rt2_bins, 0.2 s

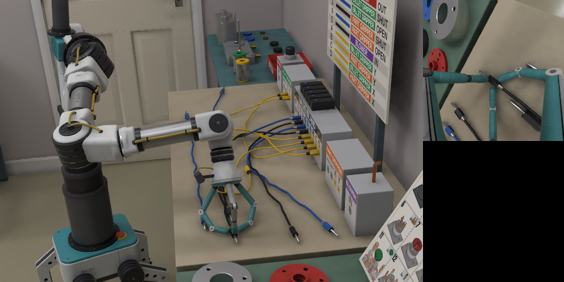R 234 -799 -12, -13 -52 -85, 21 82 -53, 23, tips 0 -18 167, 16 7 166, -16 7 166. Base. Camera -250 -1906 877, 33 83 -45, 91 -40 -6

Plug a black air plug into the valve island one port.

0 129 128 128 126 127 128 216 128 128 128 128 129 129 128 129 129 128 128 128
